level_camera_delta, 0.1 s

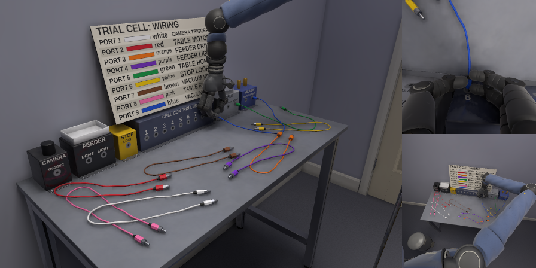R 54 460 1196, -2 100 2, -66 0 -75, 2, tips 0 -14 160, 15 9 161, -15 12 161. Camera 505, 0 41 91, 100 0 0

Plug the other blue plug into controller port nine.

R501499499500500500509t500494499i500509498m500507498
